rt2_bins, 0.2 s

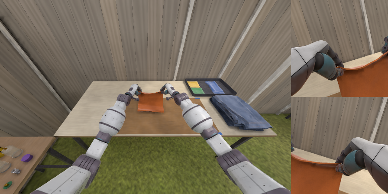R 863 -165 957, 54 39 -75, 81 0 59, 0, tips 21 49 154, 31 66 156, 6 66 153. L 856 55 956, 54 -39 -74, -81 -1 -59, 0, tips 21 -47 153, 31 -65 155, 6 -67 153. Base. Head 0 42. Camera 120 0 1550, 74 0 -67, 0 -100 0

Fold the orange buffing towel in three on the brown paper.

0 136 128 120 128 128 128 255 128 128 128 128 128 128 128 128 128 135 128 119 128 128 128 255 128 128 128 128 128 128 128 128 128 128 128 128 128 128
